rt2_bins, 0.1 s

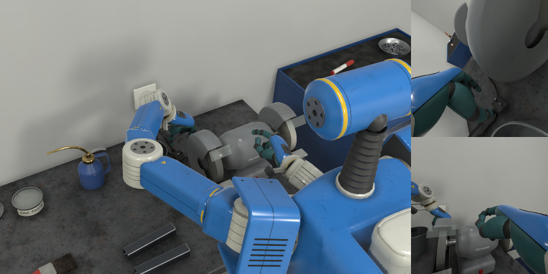R 420 4 1108, 64 35 -69, 74 -53 41, 0, tips 33 78 94, 29 110 122, 5 41 64. L 694 120 979, 16 7 -99, -9 99 5, 32, tips 15 -15 124, 15 -79 126, 6 -44 74. Base. Camera -447 607 2102, 66 -34 -67, -43 -90 2

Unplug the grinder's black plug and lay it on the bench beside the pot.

0 128 128 128 128 128 128 255 128 128 128 128 128 128 128 128 128 131 129 146 130 114 128 170 128 128 128 128 128 128 128 128 128 128 128 128
